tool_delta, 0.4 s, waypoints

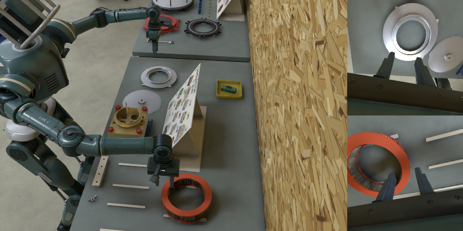R -47 1082 786, 0 100 0, -99 0 12, 42. L -111 1047 1624, -2 98 -17, -10 -18 -98, 43. Base. Camera 2019, -1 68 73, 100 1 0

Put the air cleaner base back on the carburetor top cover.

R501499501500500499500 L520434581486500500500 B500500500
